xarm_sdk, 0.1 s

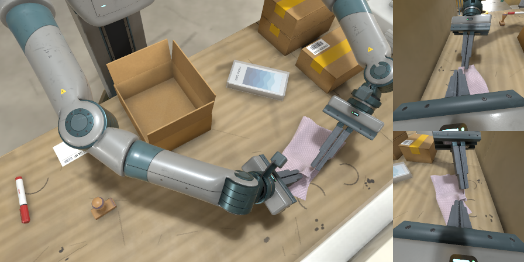R 800 106 64, 8 76 -64, 99 -11 0, 2. L 813 161 93, 21 -76 -62, -97 -25 -2, 2. Camera 885 -258 809, -40 27 -88, 57 82 -1
right.set_servo_cartesian([800.0, 106.1, 63.9, -179.9, -50.1, 83.8])
right.set_gripper_position(15)
left.set_servo_cartesian([812.6, 160.6, 93.4, -177.7, -51.9, -77.1])
left.set_gripper_position(12)

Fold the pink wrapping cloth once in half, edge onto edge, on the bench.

right.set_servo_cartesian([799.4, 102.8, 62.4, -179.9, -50.1, 83.8])
right.set_gripper_position(0)
left.set_servo_cartesian([814.4, 165.2, 95.1, -177.7, -51.9, -77.0])
left.set_gripper_position(16)
